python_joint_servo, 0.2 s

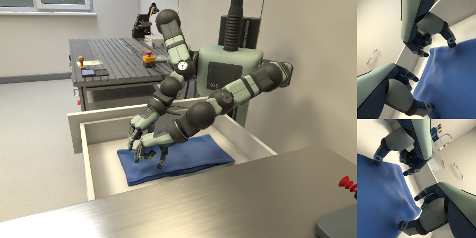R joints 135 -1 34 93 53 4 14, 611 -139 804, 16 -17 -97, 92 -33 21, 33, tips 13 8 105, 13 71 105, 5 36 62, -8 34 55. L joints 106 -2 48 40 5 -41 -71, 673 -72 804, 16 -18 -97, -32 92 -22, 34, tips 13 -7 105, 13 -71 105, 5 -37 62, -8 -33 56. Torso joints 508. Camera 1155 200 1221, -83 -32 -45, -38 92 4
right.servo_j([2.348, -0.024, 0.591, 1.622, 0.932, 0.061, 0.246])
right.gripper.move(0.033)
right.move_thumb(0.013, 0.008, 0.105)
right.move_index(0.013, 0.071, 0.105)
right.move_middle(0.005, 0.036, 0.062)
right.move_ring(-0.008, 0.034, 0.055)
left.servo_j([1.849, -0.037, 0.845, 0.692, 0.093, -0.709, -1.246])
left.gripper.move(0.034)
left.move_thumb(0.013, -0.007, 0.105)
left.move_index(0.013, -0.071, 0.105)
left.move_middle(0.005, -0.037, 0.062)
left.move_ring(-0.008, -0.033, 0.056)
torso.move(0.508)

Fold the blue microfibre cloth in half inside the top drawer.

right.servo_j([2.411, -0.017, 0.655, 1.643, 0.982, -0.001, 0.243])
right.gripper.move(0.029)
right.move_thumb(0.013, 0.012, 0.105)
right.move_index(0.013, 0.066, 0.105)
right.move_middle(0.005, 0.036, 0.063)
right.move_ring(-0.008, 0.033, 0.056)
left.servo_j([1.950, 0.033, 0.849, 0.838, 0.119, -0.695, -1.226])
left.gripper.move(0.031)
left.move_thumb(0.013, -0.009, 0.105)
left.move_index(0.013, -0.068, 0.105)
